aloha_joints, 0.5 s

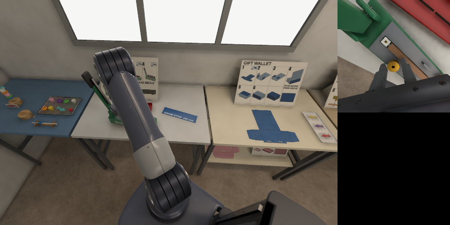R joints 22 57 75 0 47 165, 541 -196 834, 0 0 -100, -13 -99 0, 32. Torso joints 530. Base. Camera -12 91 1551, 38 -51 -77, -80 -60 0
[0.390, 1.001, 1.310, 0.006, 0.829, 2.882, 0.29, 0.530, 0.000, 0.000, 0.000]

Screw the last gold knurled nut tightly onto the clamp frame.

[0.386, 0.997, 1.320, 0.001, 0.818, 2.457, 0.29, 0.530, 0.000, 0.000, 0.000]
